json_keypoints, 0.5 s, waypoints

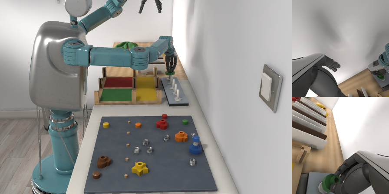R 661 -24 84, -2 5 -100, 73 68 2, 16, tips 15 27 125, 21 60 126, 4 57 125. L 562 81 413, 0 0 -100, -100 0 0, 96, tips 15 12 123, 21 -106 124, 4 -106 125. Base. Camera 103 -1614 652, 23 88 -41, 97 -25 0
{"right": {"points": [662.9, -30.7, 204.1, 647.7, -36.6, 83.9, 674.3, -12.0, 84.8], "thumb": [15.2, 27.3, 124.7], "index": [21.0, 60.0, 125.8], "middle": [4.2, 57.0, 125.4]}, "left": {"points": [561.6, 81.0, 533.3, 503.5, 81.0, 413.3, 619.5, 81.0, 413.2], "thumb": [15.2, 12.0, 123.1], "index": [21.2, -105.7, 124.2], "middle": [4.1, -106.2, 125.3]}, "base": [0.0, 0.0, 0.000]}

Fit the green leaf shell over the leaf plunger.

{"right": {"points": [666.1, -27.5, 193.2, 654.1, -29.8, 73.3, 669.0, -14.6, 73.4], "thumb": [16.5, 35.5, 123.1], "index": [20.7, 51.6, 122.8], "middle": [4.3, 56.2, 125.7]}, "left": {"points": [561.5, 81.0, 533.3, 503.5, 81.0, 413.3, 619.5, 81.0, 413.3]}, "base": [0.0, -0.1, 0.000]}
